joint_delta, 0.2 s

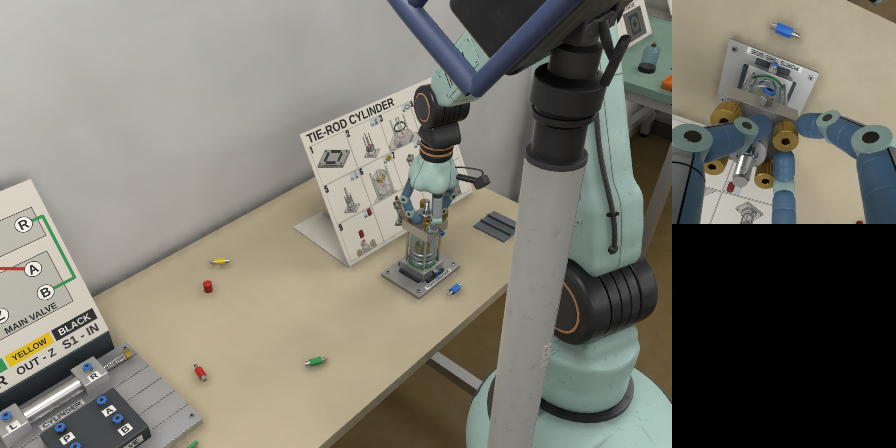R joints 13 15 123 2 38 -103, 384 -86 161, 0 0 -100, 2 100 0, 24, tips 0 -19 146, 17 10 146, -18 11 146. Torso joints 320. Base. Camera -307 653 916, 64 -47 -61, -60 -80 0

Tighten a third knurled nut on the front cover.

R500501499500500462477t500507501i494497501m508495501 B500500500
